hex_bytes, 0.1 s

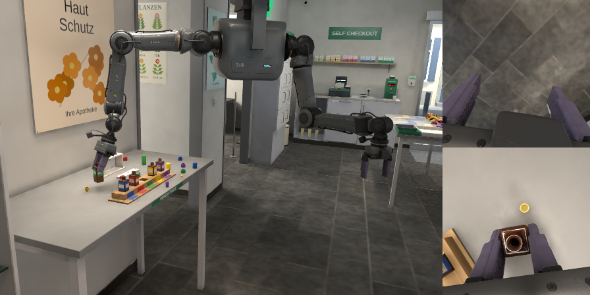R -533 491 1524, -29 91 -29, -72 -1 69, 34. L 656 447 1423, 0 100 0, -97 0 -25, 94. Base. Camera 1473, 1 24 97, 100 -3 0

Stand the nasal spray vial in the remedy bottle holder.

72576B784846807753BF7800800800800800800000800800800
